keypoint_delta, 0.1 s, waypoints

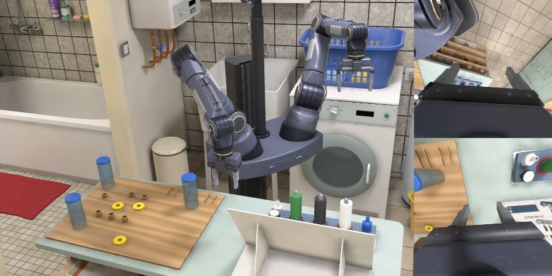R -6 933 1412, 1 100 0, 93 -1 -38, 63. L 538 772 1796, -2 98 -20, 99 0 -12, 110. Base. Camera 1125, -4 47 88, 100 8 0

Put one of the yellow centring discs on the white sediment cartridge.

R444511508500500502500501502 L501500499499501502499500501 B501499500
